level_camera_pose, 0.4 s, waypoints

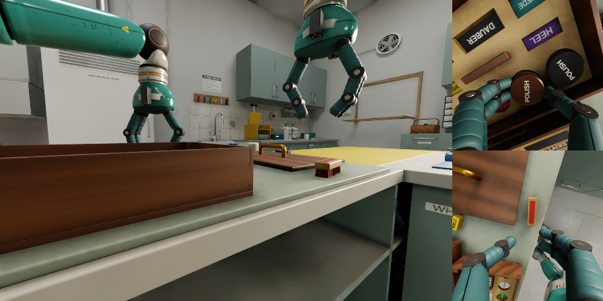R 158 -46 298, 0 100 0, 74 0 -67, 37, tips 0 -28 146, 12 26 146, -12 26 146. L -159 37 390, 1 100 0, 100 -1 -5, 49, tips 0 33 145, 12 -32 147, -12 -32 147. Base. Camera 940, 0 9 100, 100 0 0
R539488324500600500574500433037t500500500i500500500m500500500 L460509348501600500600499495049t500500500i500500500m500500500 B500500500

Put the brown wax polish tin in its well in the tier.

R540488324500600500574500433036i500499500 L460510348501600500600499495034t500489498i500508499m500509499
